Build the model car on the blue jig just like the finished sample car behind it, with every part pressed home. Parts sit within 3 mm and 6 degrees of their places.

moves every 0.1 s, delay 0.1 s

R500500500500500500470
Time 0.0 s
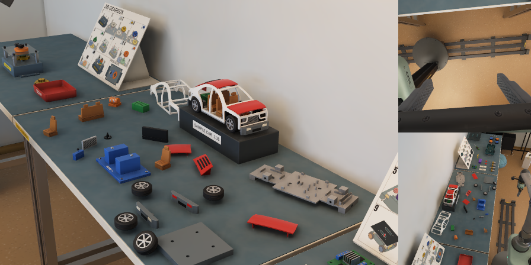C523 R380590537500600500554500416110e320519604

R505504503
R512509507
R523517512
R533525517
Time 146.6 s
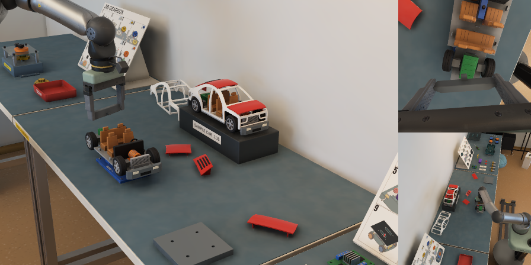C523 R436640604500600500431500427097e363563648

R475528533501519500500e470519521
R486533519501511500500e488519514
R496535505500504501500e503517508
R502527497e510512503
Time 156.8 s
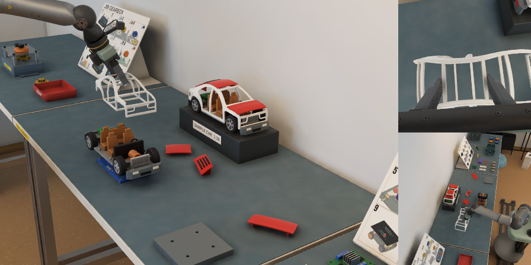C523 R442634662540589522549500413072e330565634

B501434500
B500433500
B499433500
B500435500
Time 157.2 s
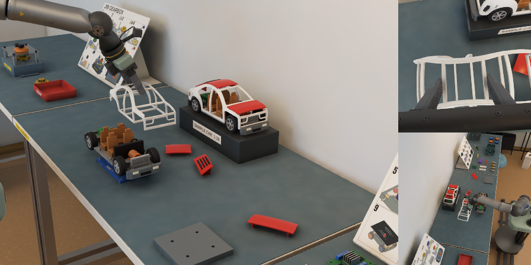C523 R458634637539589523550500413072e346564609

B501438499
B500442499
B499447500
B500453500
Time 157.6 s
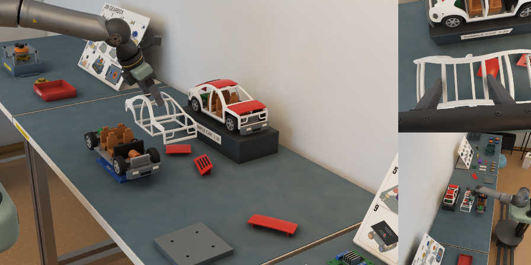C523 R474634611539589523550500413072e364564580

B501461500
B500469500
B500478500
B500487500
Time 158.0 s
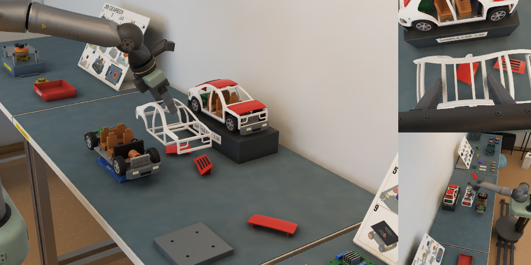C523 R482634600539589523550500413072e371564570

hold
hold
hold
hold
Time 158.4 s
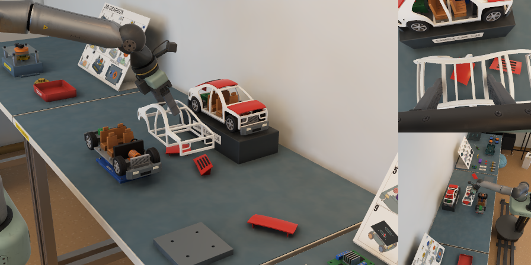C523 R483634599539589523550500413072e373564567

hold
hold
R498489499
R493477497
R479469492500499500500
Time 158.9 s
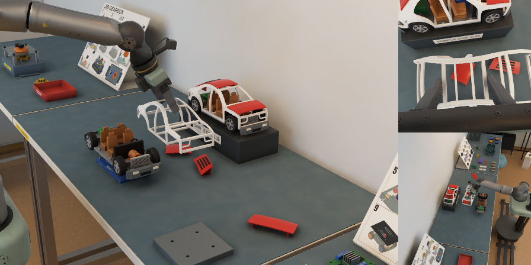C523 R482629598539589523550500413072e371562566

R464468488500498500500e465484480
R451475483500498500500e454487476
R446485481499498500500e449490471
R447494481499498500500e451494471
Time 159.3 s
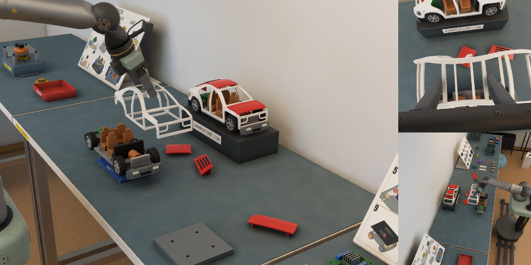C523 R462618591539589524552500415072e352555554

R453503483e457500474
R468514488500499501500e472504484
R482524493
R493529497
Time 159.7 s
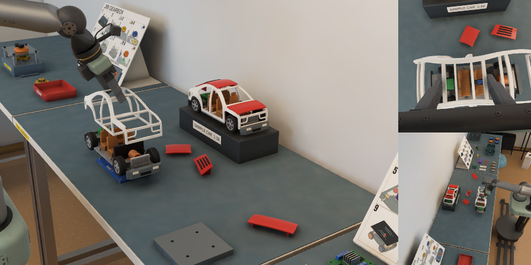C523 R448622586538589525554501416072e340556547

R497529499
R500524500
R500518500
R500510500
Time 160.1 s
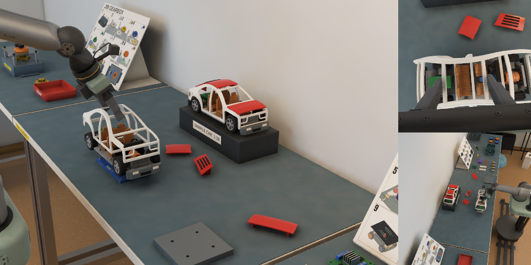C523 R447634585538589525554500416072e340557549

hold
hold
hold
R499504500e498504503
R499509500
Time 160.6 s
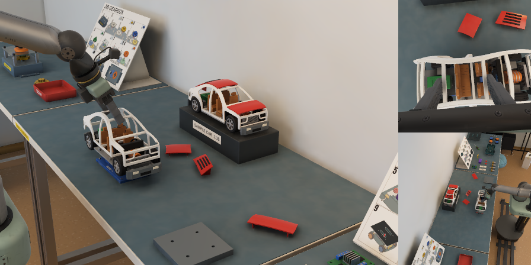C523 R447635585538589525554501416072e340558550

R500511500
R500510499
R500510500
R500509500499500500500
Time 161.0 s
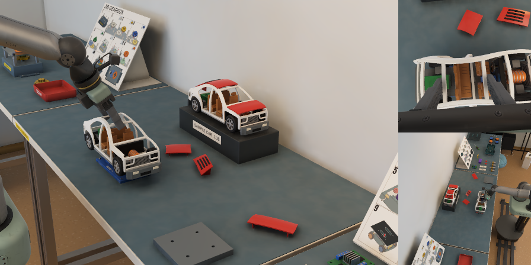C523 R447640585538589525554500416072e341559551

R499509500
R499508500
R499504500
R499500499
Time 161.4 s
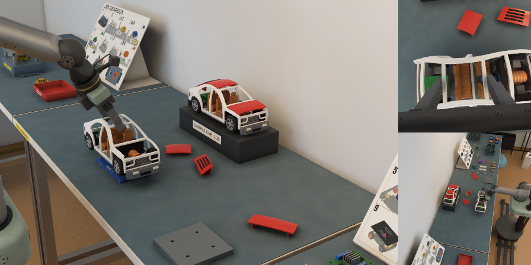C523 R447640585538589525554500416072e341559551

hold
hold
R499500500499499500510
R499500500499499500506
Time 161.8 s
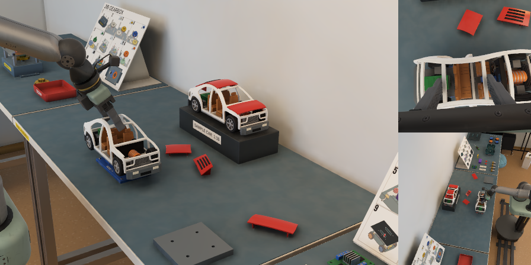C523 R447640585538589525554500416075e341559551

R500498500500500500500
R500490500
R500481499e497497495
R504473497498498500500e500494495
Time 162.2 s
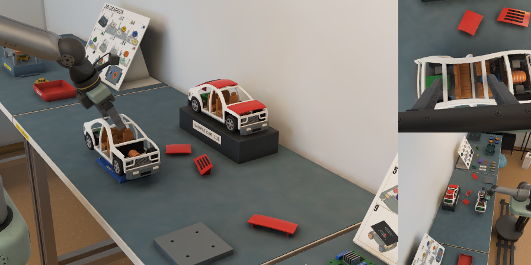C523 R446637585538589525554500416078e340558549

R509471493497495500500e506489495
R520479483493489500500
R532490474489482500486
R541502468487478501500
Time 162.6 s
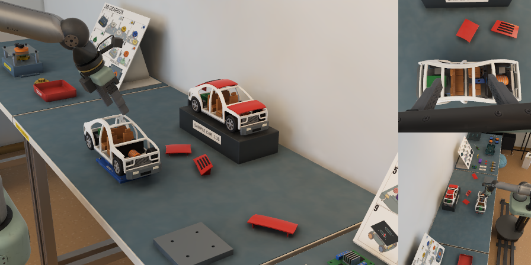C523 R453627580535591522565493424078e349550548

R544510464487475501500e558479503
R544514464487474501500e559484503
R544514464488474501500e559488502
R544513463488474501500e560493501
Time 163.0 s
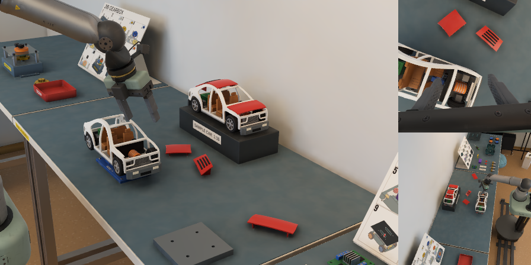C523 R470630566527595516586483452076e369543549

R544514463488474502500e559498500
R544514463489474503500e559503499
R545513463490473503500e558507498
R545513463491473503500e557511496
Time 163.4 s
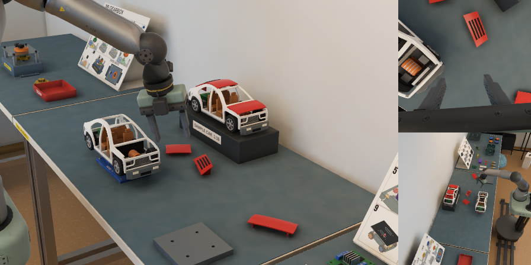C523 R492637548518598508598482498064e402543549

R544514463491473504500e556515494
R544514463492473505500e555518491
R544513463493473505500e554520489
R544513463493473505500e553522485
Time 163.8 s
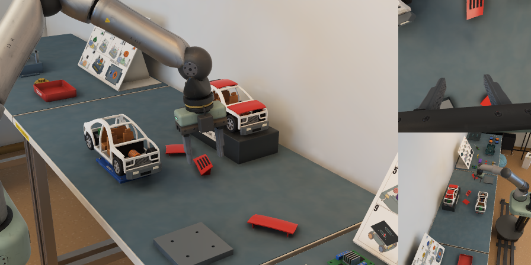C523 R512643531509600500591492541064e428551545

R544514464494473506500e552525482
R544514464495473507500e550528478
R542513465495474507500e547529475
R536511470496478506500e539527476
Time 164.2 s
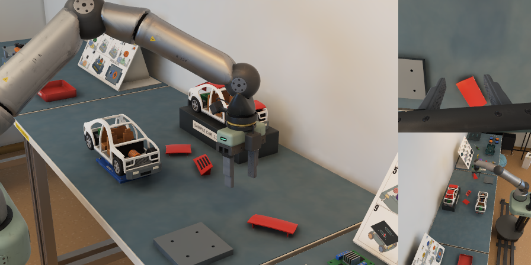C523 R529649517500600494570504571064e445560539

R530509475497482505500e531525479
R521506482498487503500
R514504489499492502500
R506501495500496501500
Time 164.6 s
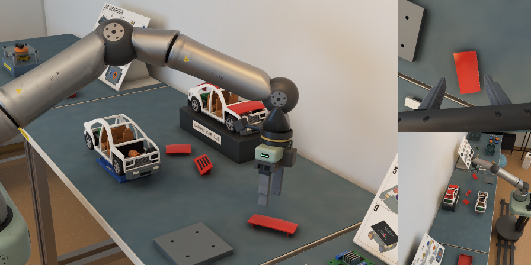C523 R542653506495599488546513588064e460571529

R502501499
hold
hold
R500510501
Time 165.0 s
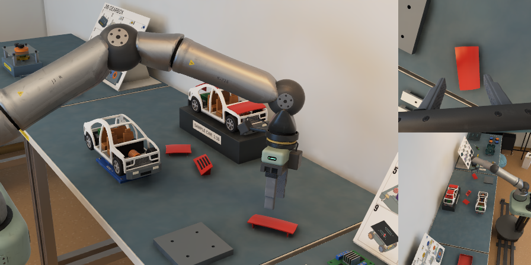C523 R544653505494599488543514589064e461573527

R500520501
R500525501
R500523500
R500518500
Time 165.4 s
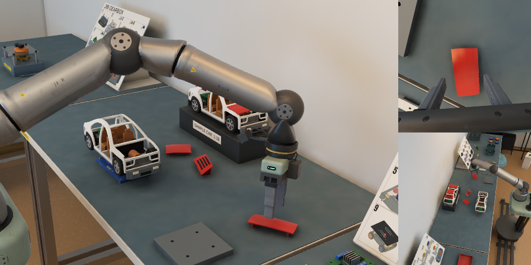C523 R544660505494599488543514589064e463575528

R500513500e502508503
R500508500
R500505501
R500502500
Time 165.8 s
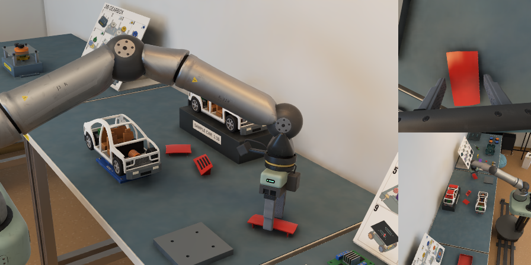C523 R544667505494599488543514589064e464579529

R500501500
hold
R500500500500500500474
hold
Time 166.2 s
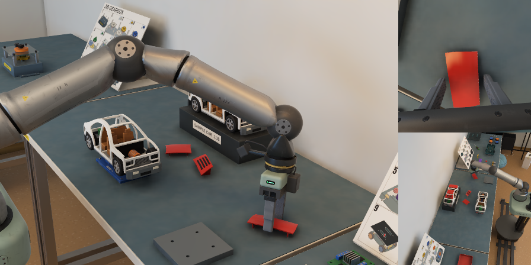C523 R544667505494599488543514589064e464579529

hold
hold
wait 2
R498490501500501500500
R494479504501504499500
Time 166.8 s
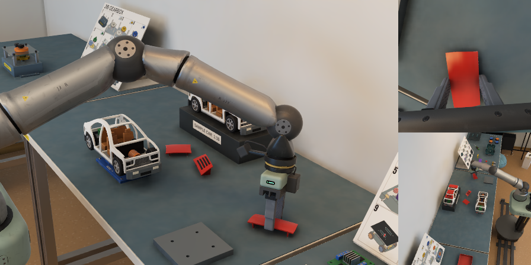C523 R544667505494599488543514589048e464579529

R481472513501514498500
R466472523501525498500e469471524
R457475530501532498500e461472529
R453480532502536498500e458473528
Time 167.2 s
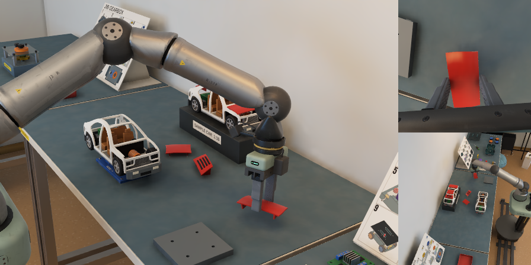C523 R533655513495599491566510574048e451566537

R451483532502537499500e456475526
R450483533501538500500e454478524
R450484534501538500500e452481521
R450484534502537500500e451483519
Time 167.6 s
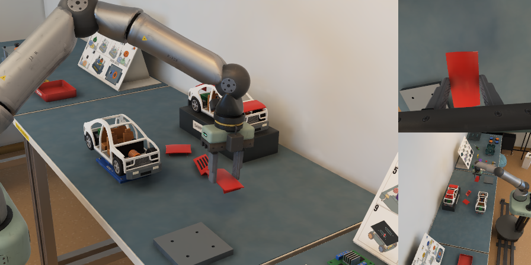C523 R512647527494600497596506527048e430555548

R450483533502537501500e450485516
R451483533501538502500e449487514
R450484534501538502500e448490512
R450484534502537503500e447492509
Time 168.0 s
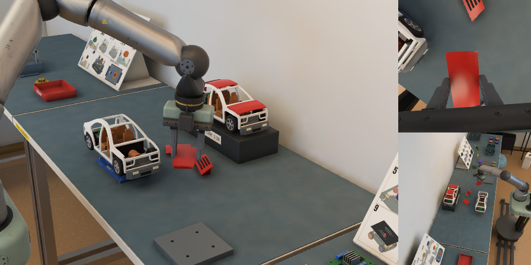C523 R493641540494600503597507477048e413550553

R452485532502536503500e448496507
R455488530501534504500e451500506
R461497526501528504500e461504506
R472507520501521503500e472506507
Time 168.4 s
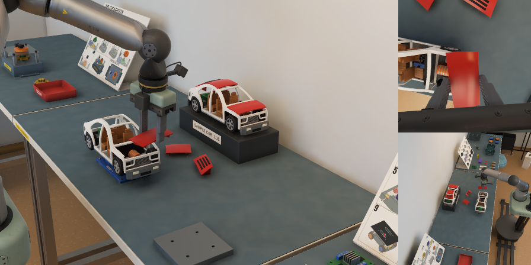C523 R471634554493599509570511430048e390548556

R485512511501513502500
R494513504
R499509501500501500500
hold
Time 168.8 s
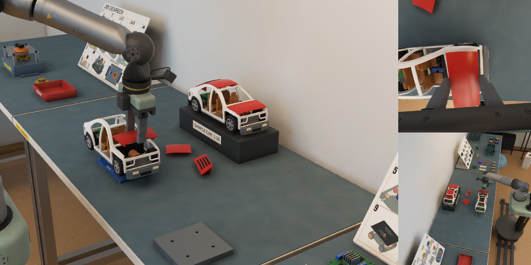C523 R463639559492599512554514417048e382550558

hold
hold
R500504500
R500509500499500501500
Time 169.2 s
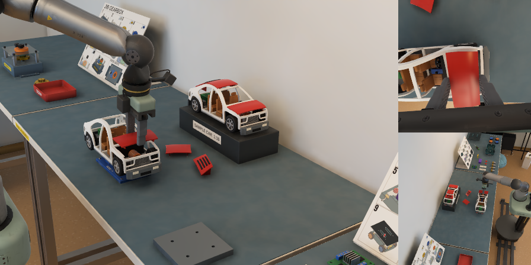C523 R463640560493599511553514417048e382551559

R500510499
R500509500
R500509500
R501509500e502506504
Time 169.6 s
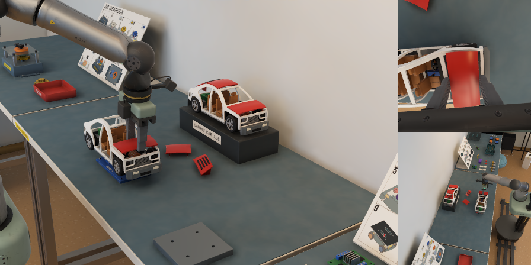C523 R463644559492599511553513416048e384553560

R500509500e502506504
R499508500e502504503
hold
hold
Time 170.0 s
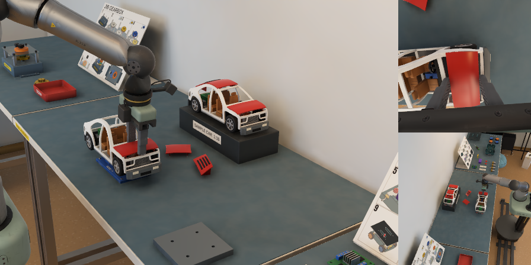C523 R463646559492599511553513416048e384554561

R499504500
R499501500
R500500500
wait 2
R500500500500500501510
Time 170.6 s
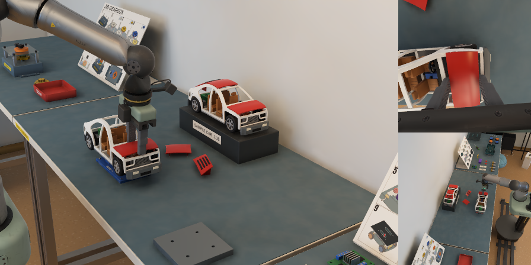C523 R463646559492599511553513416048e384553561

R500500500500500501505
hold
hold
R500494500
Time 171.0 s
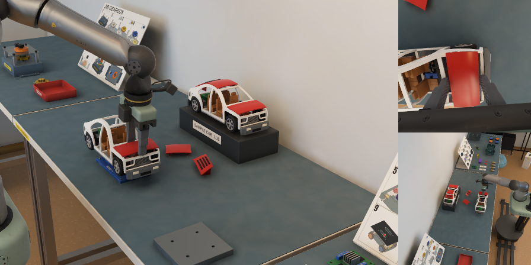C523 R463646559492599511553514416053e385553561

R500483500500499499500
R506475502500494497500e494492494
R516472506499485494500e500494494
R527479511498476491494e506495496
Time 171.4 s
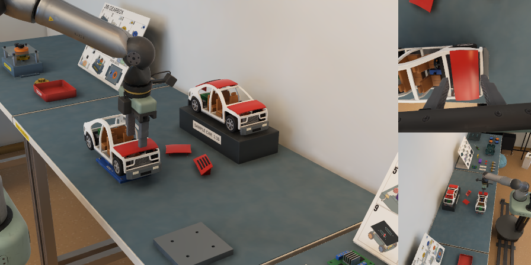C523 R465637560494599510559512420053e383550558

R534490513498470488500e511498499
R538502515498466485500e513502502
R540511515497465482500e512506504
R540519515496466481500e511508506
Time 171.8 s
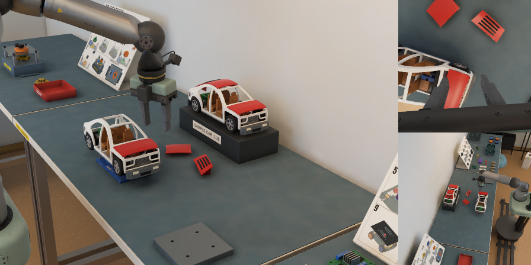C523 R478634565507599507587498451053e387550558

R539526515494468480500
R536529513494471480500
R530527511494475482500
R523523508494481486500
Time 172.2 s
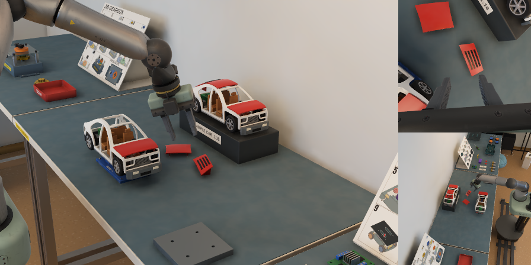C523 R495644572531595509595469499047e394554561

R515517506496488490500e507507505
R508510503498494494500
R503504501499497497500
hold
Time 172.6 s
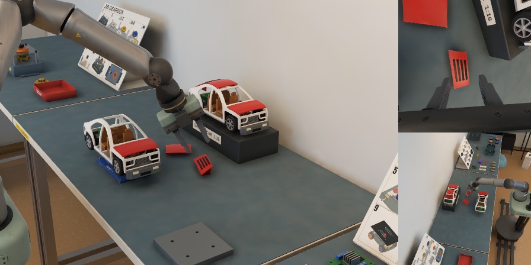C523 R503652575544589511587455521047e398557563

hold
hold
R502510500
R505519501500501500500
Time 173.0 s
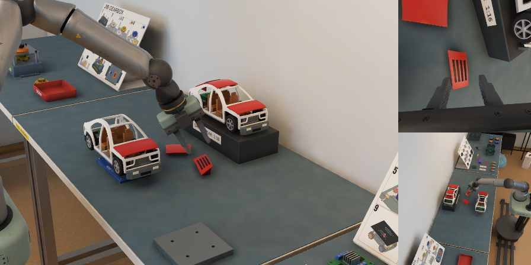C523 R503652575544589511586454521047e398557562

R506523502
R505522501
R504517501e509509504
R503512501e506508503
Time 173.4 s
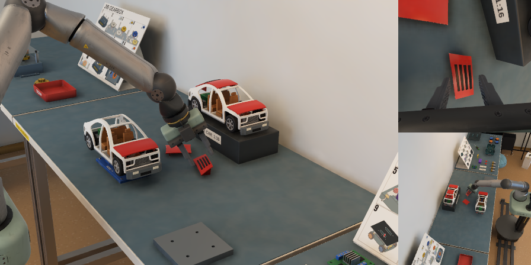C523 R506663575544589510587454521047e404562565

R501508501e504504501
R501505500e503502501
Re502501501
R500501500
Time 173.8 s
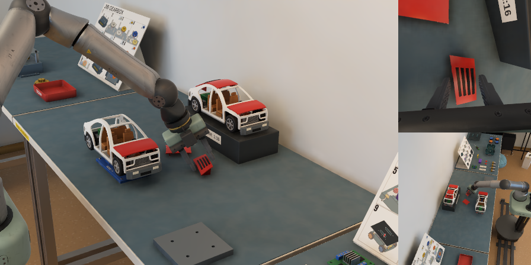C523 R506665576544589510587454521047e405563565

hold
hold
R500500500500500500479
hold
hold
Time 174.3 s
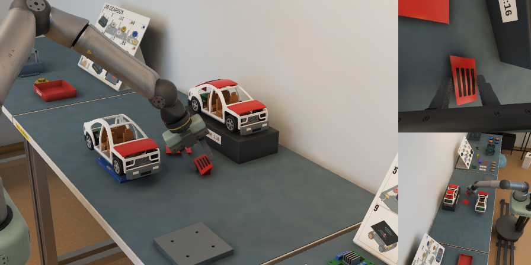C523 R506665576544589510586454521037e405563565

hold
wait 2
R499490500
R496479501501502501500
R486468504501507505500e476494501
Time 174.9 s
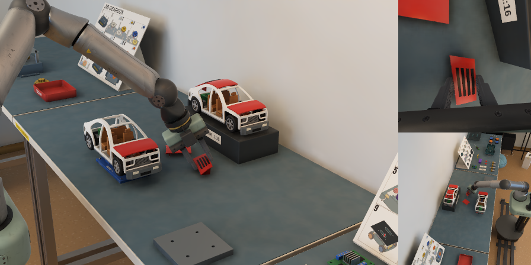C523 R506662576544589510587454520037e403561564

R475461509501512508500e465497503
R464459512501517509500e460499503
R459461513501521510500e461501503
R455465515500524510500e462504504
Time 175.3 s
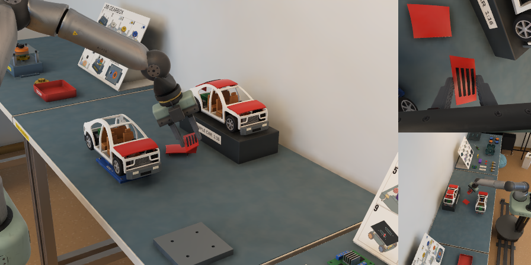C523 R496648579537593506593463504037e391560565

R453468515499525508500e464507503
R451472516497526506500e464511503
R449475516496527504500e465515504
R448480517494528501500e464520505
